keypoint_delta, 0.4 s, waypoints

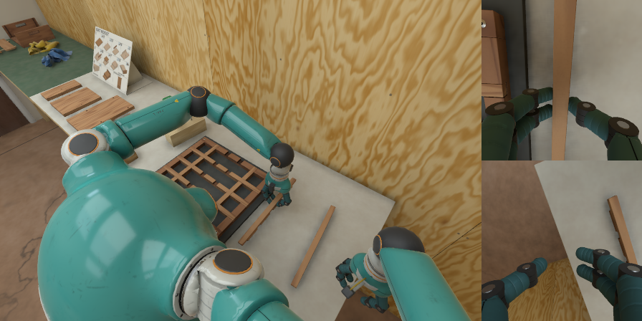R 253 650 177, 0 100 0, -54 0 84, 34, tips 0 -26 145, 12 25 146, -12 25 147. L 99 745 494, 0 100 0, 76 0 -65, 12, tips 0 14 145, 12 -15 146, -12 -15 146. Base. Camera 794, -2 73 68, 100 3 0

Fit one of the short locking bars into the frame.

R500500500497500504502500496t500500500i500500500m500500499 L499485500490500506508500491t500475486i500520491m500522490
